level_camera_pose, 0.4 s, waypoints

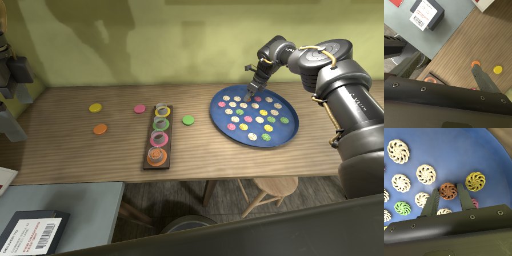R 308 525 632, -14 98 11, 66 1 75, 39. L -352 217 208, -26 95 -15, -50 0 87, 110. Base. Head -9 52. Camera 544, 0 78 62, 100 0 0
R577631408486598511566501575039 L412554302474595485450500587110 B500500500 E500500

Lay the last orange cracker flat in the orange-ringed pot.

R576626407487598512567500574037 L412554302475596485450500587110
